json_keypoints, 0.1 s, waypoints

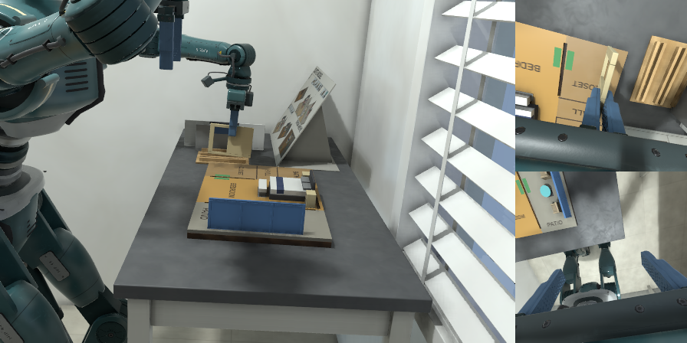R 316 -156 379, 0 0 -100, 0 -100 0, 110. L 427 377 129, -6 1 -100, 2 100 1, 5. Base. Camera 426 -1091 487, 5 95 -31, 100 -3 7
{"right": {"points": [316.2, -155.6, 499.1, 316.2, -90.7, 379.1, 316.2, -220.7, 379.1]}, "left": {"points": [433.8, 375.5, 248.5, 427.4, 389.4, 128.8, 426.9, 364.0, 128.6]}, "base": [0.0, 0.0, 0.000]}

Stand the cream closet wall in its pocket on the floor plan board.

{"right": {"points": [316.4, -155.7, 498.2, 316.4, -90.7, 378.2, 316.4, -220.7, 378.2]}, "left": {"points": [431.9, 317.9, 247.3, 431.7, 327.9, 127.3, 431.6, 307.9, 127.3]}, "base": [0.1, 0.1, 0.000]}
